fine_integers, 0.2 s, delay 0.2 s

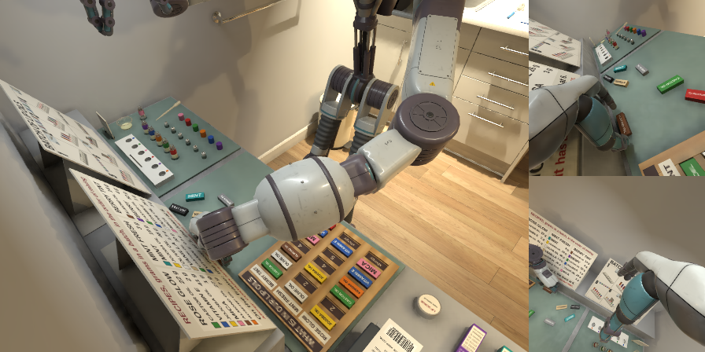R 697 -121 547, 0 0 -100, 100 0 0, 119, tips 21 -13 152, 30 130 154, 6 130 155. L 796 146 53, 0 0 -100, 7 100 0, 44, tips 22 -14 153, 21 -102 155, 9 -54 92. Camera 1001 579 782, -47 -52 -71, -71 70 -4
69674,-12096,54658,-22208,-22195,6,11900,2127,-1348,15194,2996,12958,15361,573,13026,15451,79587,14563,5291,-1137,-31363,11,4400,2187,-1389,15335,2135,-10224,15464,892,-5434,9237

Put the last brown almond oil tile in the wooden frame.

69642,-12089,54670,-22209,-22195,5,11900,2126,-1344,15195,2996,12954,15362,572,13023,15453,79419,14633,3749,-1144,-31364,10,4416,2187,-1362,15334,2140,-10190,15466,894,-5417,9220
